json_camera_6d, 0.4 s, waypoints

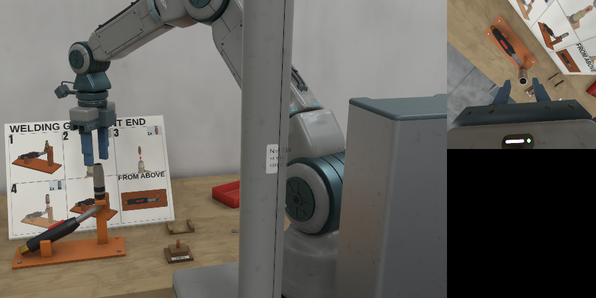R -289 19 1127, -1 96 27, 36 -25 90, 46. Base. Camera 1373, 1 -96 -28
{"arm": {"position": [-0.289, 0.019, 1.127], "rotation": [-0.934, -0.103, 0.342, 0.357, -0.255, 0.899], "gripper": 0.046}, "base": [0.000, 0.000, 0.000]}

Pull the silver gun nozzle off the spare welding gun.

{"arm": {"position": [-0.288, 0.063, 1.144], "rotation": [-0.934, -0.104, 0.341, 0.357, -0.256, 0.899], "gripper": 0.046}, "base": [0.000, 0.000, 0.000]}
